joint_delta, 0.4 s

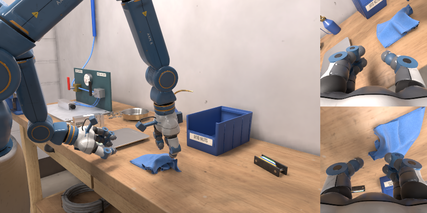R joints 52 23 -10 118 2 13 -85, 262 -536 90, 18 -9 -98, 91 38 13, 39, tips 0 -31 115, 15 30 117, -16 31 117. L joints -70 84 -18 107 -1 -57 79, 333 -338 64, 45 -79 -41, -88 -33 -34, 30, tips 0 27 116, 15 -25 118, -15 -25 118. Torso joints 288. Camera -481 -541 385, 97 4 -23, 4 -100 0

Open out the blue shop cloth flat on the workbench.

R451524449467555519628491t500505499i500495499m500495499 L500500500500500500500499t500500500i500500500m500500500
